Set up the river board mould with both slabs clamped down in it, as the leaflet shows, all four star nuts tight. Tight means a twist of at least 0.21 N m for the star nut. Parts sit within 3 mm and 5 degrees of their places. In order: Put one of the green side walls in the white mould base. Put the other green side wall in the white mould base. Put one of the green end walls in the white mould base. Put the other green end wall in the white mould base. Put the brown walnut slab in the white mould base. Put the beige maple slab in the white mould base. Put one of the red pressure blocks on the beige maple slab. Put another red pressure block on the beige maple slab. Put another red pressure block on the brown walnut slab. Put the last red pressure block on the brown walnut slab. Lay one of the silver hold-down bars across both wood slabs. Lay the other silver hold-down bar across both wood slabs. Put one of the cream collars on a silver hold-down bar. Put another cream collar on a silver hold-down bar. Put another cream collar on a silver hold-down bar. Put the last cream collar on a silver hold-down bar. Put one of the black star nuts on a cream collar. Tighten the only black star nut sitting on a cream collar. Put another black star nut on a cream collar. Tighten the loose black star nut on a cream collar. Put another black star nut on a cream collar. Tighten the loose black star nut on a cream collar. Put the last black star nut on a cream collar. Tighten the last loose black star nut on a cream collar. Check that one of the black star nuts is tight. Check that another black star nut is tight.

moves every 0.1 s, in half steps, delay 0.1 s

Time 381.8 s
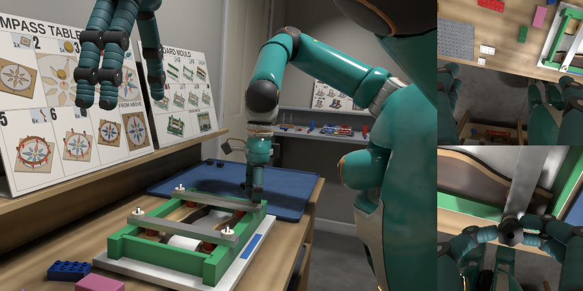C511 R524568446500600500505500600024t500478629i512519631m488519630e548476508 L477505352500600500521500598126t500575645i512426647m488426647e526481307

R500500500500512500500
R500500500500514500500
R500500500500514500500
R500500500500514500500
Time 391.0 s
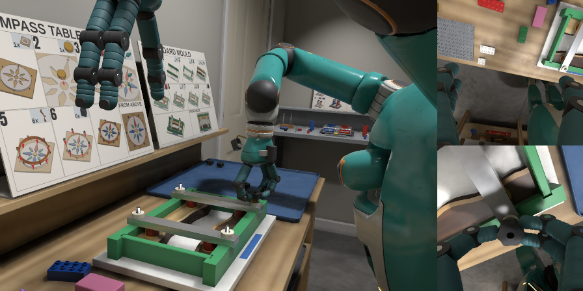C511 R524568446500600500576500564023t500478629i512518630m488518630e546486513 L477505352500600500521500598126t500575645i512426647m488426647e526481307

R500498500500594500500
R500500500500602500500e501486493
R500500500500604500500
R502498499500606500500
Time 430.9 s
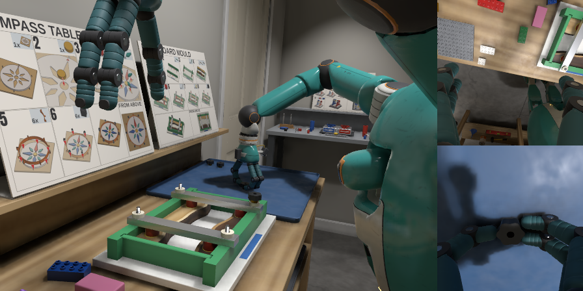C511 R527588531500600500558500419026t500477630i512520630m488519631e591494546 L477505352500600500521500598126t500575645i512426647m488426647e526481307

Rt500502499i500499500m500498499
Rt500505497i500497498m500496498
Rt500508496i500496497m500495497
Rm500495497
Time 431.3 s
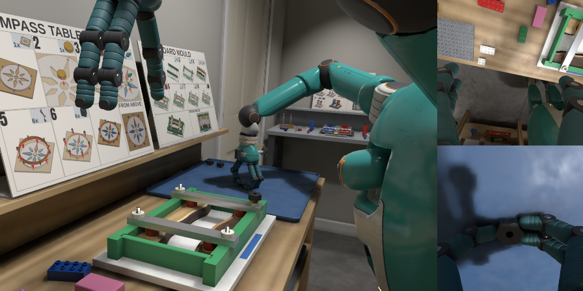C511 R527588531500600500558500419024t500477629i512518631m488518631e591494546 L477505352500600500521500598126t500575645i512426647m488426647e526481307

Rt500508497i500493497m500493497
hold
hold
R500492500500498500500i500494498
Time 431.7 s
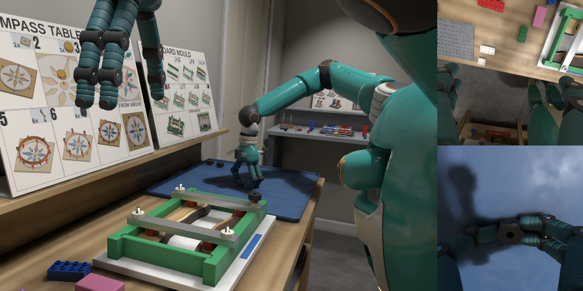C511 R527588531500600500558500419023t500478629i512518630m488518630e591494546 L477505352500600500521500598126t500575645i512426647m488426647e526481307

R499482498
R499464498500498500500
R501448497499496498500
R501428497499494498500
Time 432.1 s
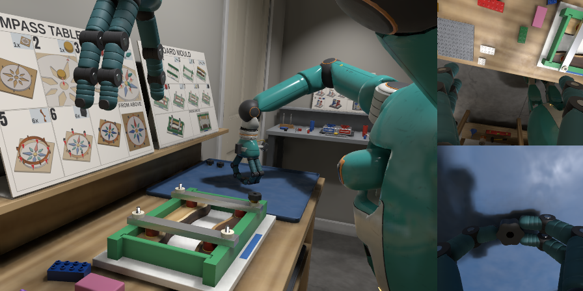C511 R527582531500600500560500420023t500478629i512518630m488518630e592493546 L477505352500600500521500598126t500575645i512426647m488426647e526481307

R500414496500494500500e522474495
R496410493500492500500
R490414485499490498500
R480428465499486498500
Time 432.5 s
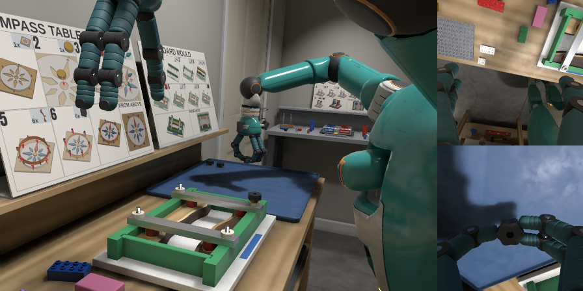C511 R526564529500600500564500423023t500478629i512518630m488518630e597488546 L477505352500600500521500598126t500575645i512426647m488426647e526481307

R469448444500480500500
R459474429500478500500
R453494421500478500500e432484476
R453502421500478500500
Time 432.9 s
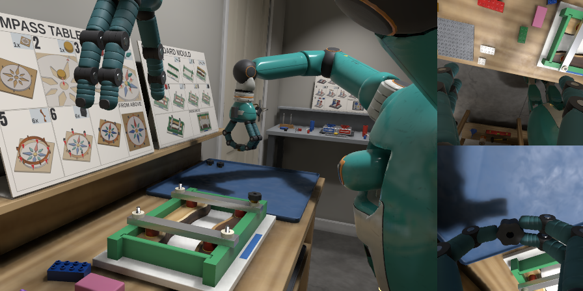C511 R519554516500600500575500434023t500478629i512518630m488518630e590485543 L477505352500600500521500598126t500575645i512426647m488426647e526481307

R455500420500478500500
R455504422499478498500e428492465
R453498421498478501500
R455498420498476501500
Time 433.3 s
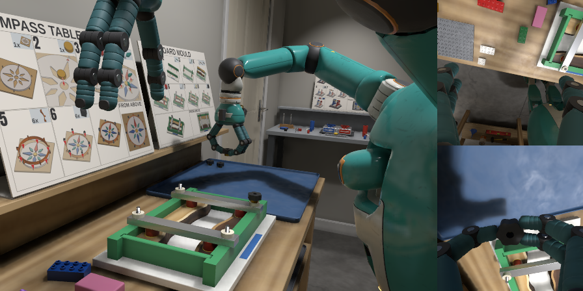C511 R508555499501600500585499447023t500478629i512518630m488518630e574482536 L476506352500600500521500598126t500575645i512426647m488426647e526481307

R455494422499476503500
R456500423501478502500e439496450
R456502423500478500500
R456500423500478500500
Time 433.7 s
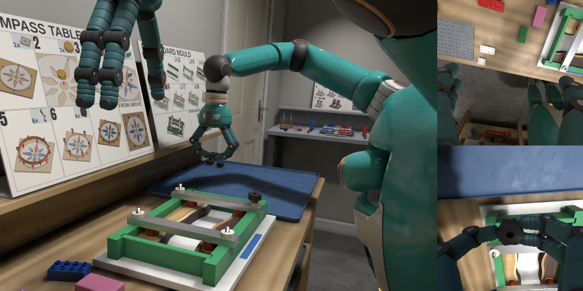C511 R499554481501600500593499463023t500478629i512518630m488518630e559482526 L477505352500600500521500598126t500575645i512426647m488426647e526481307

R456500419498478501500e445504441
R456502419498478501500
R455502420501478502500
R455502420501478502500
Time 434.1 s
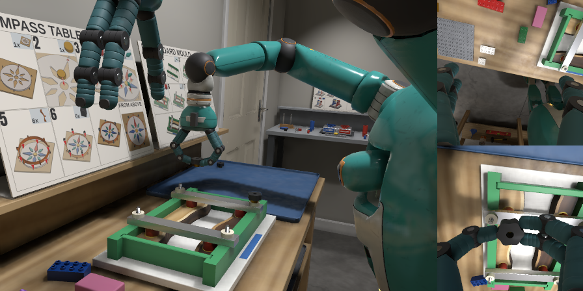C511 R489554463501600499598499480023t500478629i512518630m488517630e546483513 L477505352500600500521500598126t500575645i512426647m488426647e526481307

R454502418500478500500e455512422
R457500421498478501500
R458500423498476501500i500493497m500494498
R456498423501476502500
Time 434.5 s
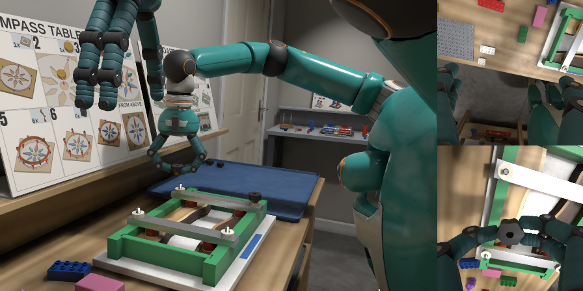C511 R479554445501600499600499497023t500478629i512518630m488517630e536487496 L477505352500600500521500598126t500575645i512426647m488426647e526482307

R455500422501478502500e475520403
R453508421498482501500
R453518425499486503500
R463536445501492502500
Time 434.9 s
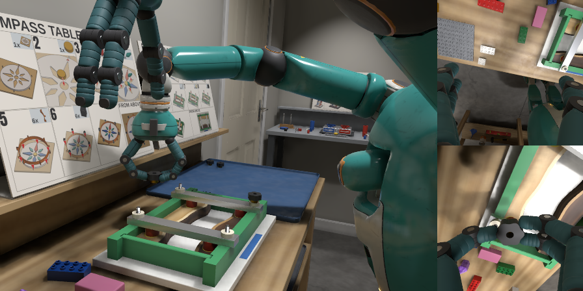C511 R469556428501600499599499513023t500478629i512518630m488517630e530493474 L477505352500600500521500598126t500575645i512426647m488426647e526481307

R477536469
R489532488
R495520498
R498510501
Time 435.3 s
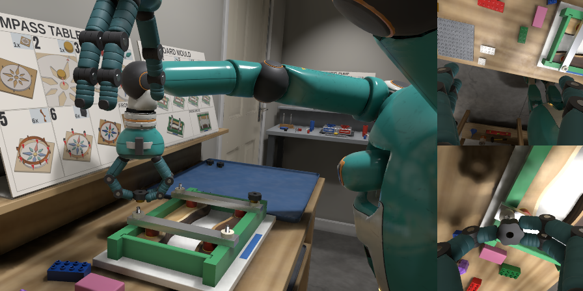C511 R464563422501600500599499515022t500478629i512518630m488517630e529502459 L477505352500600500521500598126t500575645i512426647m488426647e526481307

hold
hold
hold
R498502501
hold
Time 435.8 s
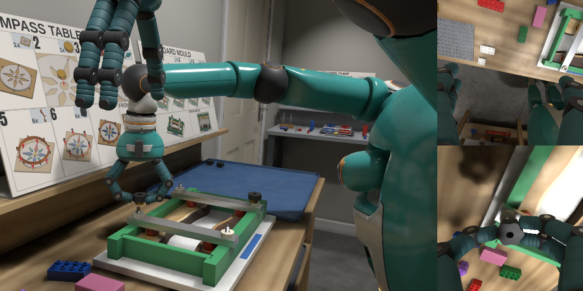C511 R464564422500600500599500515022t500478629i512518630m488517630e529502459 L477505352500600500521500598126t500575645i512426647m488426647e526481307

R497504499
R497504499
R498504501
R498502501
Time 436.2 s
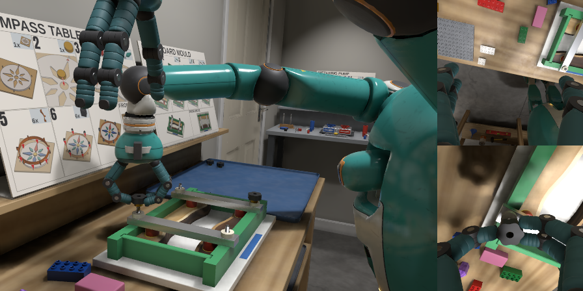C511 R464565422501600500599499515022t500478629i512518630m488517630e529503458 L477505352500600500521500598126t500575645i512426647m488426647e526481307

R500502500
hold
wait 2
R498500501
R498502501
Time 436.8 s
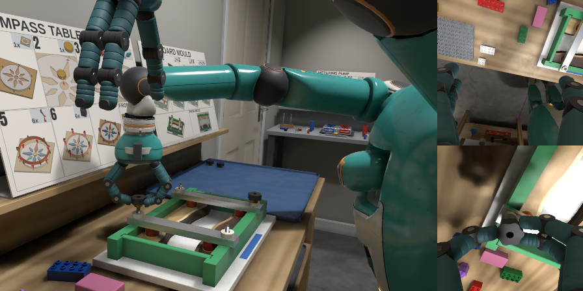C511 R464565422501600500599500515022t500478629i512518630m488517630e529504458 L477505352500600500521500598126t500575645i512426647m488426647e526481307

hold
R499504498
hold
R502504499
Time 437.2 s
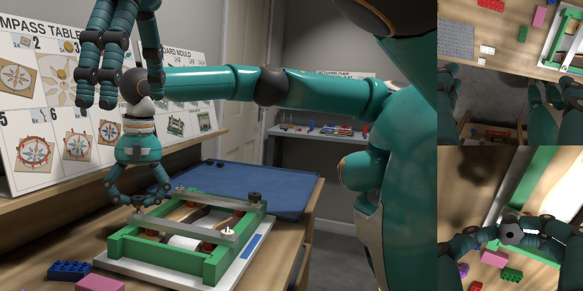C511 R463565422500600500599500515022t500478629i512518630m488517630e529504458 L477505352500600500521500598126t500575645i512426647m488426647e526481307

hold
R500504500
R498504501
hold
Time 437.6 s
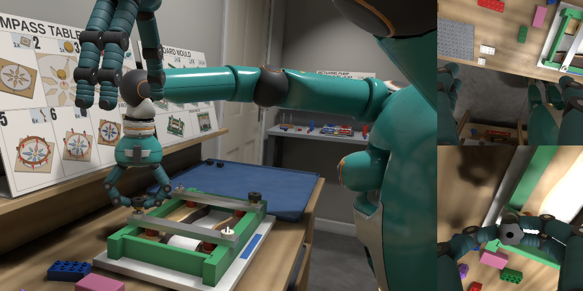C511 R463566422501600500599499515022t500478629i512518630m488517630e529504458 L477505352500600500521500598126t500575645i512426647m488426647e526481307

R500502500
R500502500
R498504501
hold
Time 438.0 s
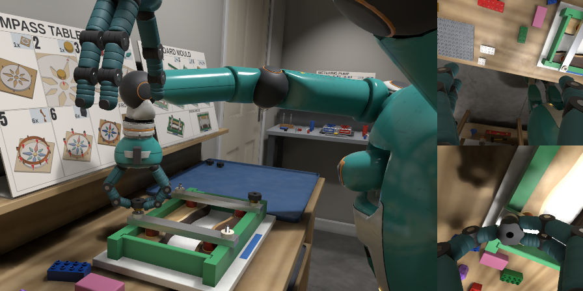C511 R463567422501600500599499515022t500478629i512518630m488517630e529505458 L477505352500600500521500598126t500575645i512426647m488426647e526481307

R500502500
R498498501
hold
hold
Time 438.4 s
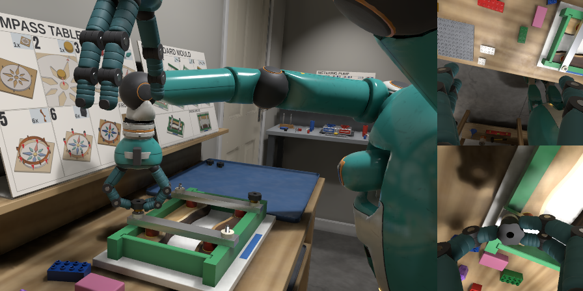C511 R463567422501600500599499515022t500478629i512518630m488518631e529505458 L477505352500600500521500598126t500575645i512426647m488426647e526481307

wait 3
R500500500500504500500
R500502500500510500500
R500504500500522500500
R500506500500540500500
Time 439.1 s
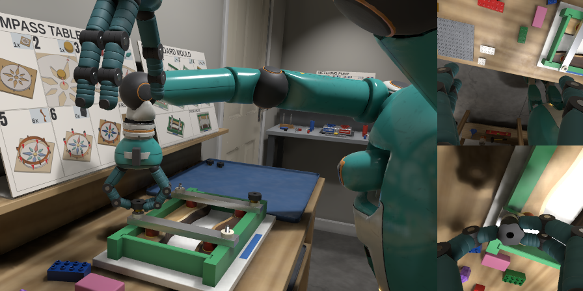C511 R463567422501600500600500509022t500478629i512518630m488518631e529505458 L477505352500600500521500598126t500575645i512426647m488426647e526481307

R500506500500560500500
R500504500500578500500
R500504500500586500500
R500504500500588500500
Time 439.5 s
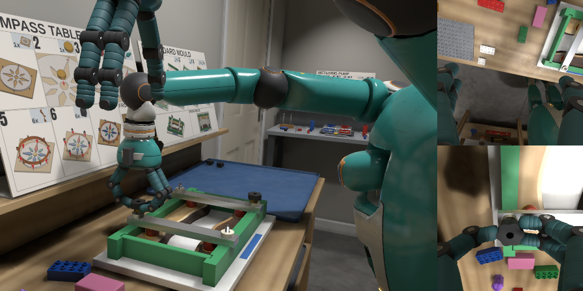C511 R464567422500600500592500461022t500478629i512517630m488517630e529505458 L477505352500600500521500598126t500575645i512426647m488426647e526481307

R499504498499588498500
R499502498499590498500
R500502500500590500500
R498502501500588500500
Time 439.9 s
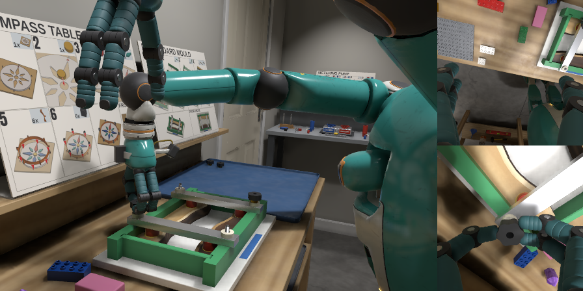C511 R464567422500600499547499412022t500478629i512517630m488517630e529506458 L477505352500600500521500598126t500575645i512426647m488426647e526481307

R498502501500588500500
R498504501502588499500
R498502501502588499500
R498502501500588500500
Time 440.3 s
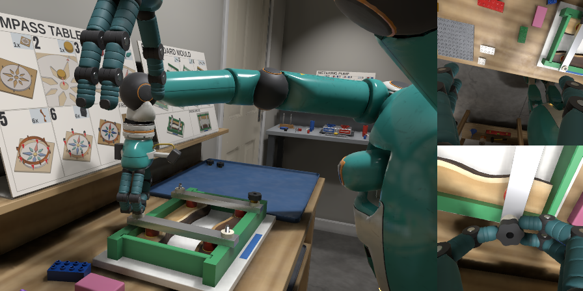C511 R463568422500600500482500402022t500478629i512517630m488517630e529506458 L477505352500600500521500598126t500575645i512426647m488426647e526481307

R498502501500588500500
R498502501500588500500
R498502501500588500500
R498502501500588500500
